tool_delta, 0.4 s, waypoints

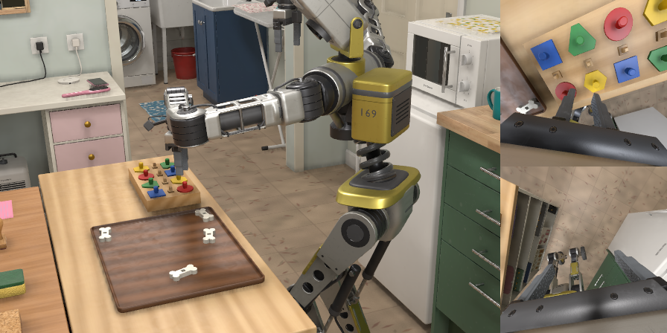R 111 454 2270, 0 100 0, 54 0 84, 110. L -216 715 1847, 1 100 0, 24 0 97, 31. Base. Camera 800, -1 36 93, 100 3 0

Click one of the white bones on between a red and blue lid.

R500500500500500500500 L425405510500501562500 B500500500
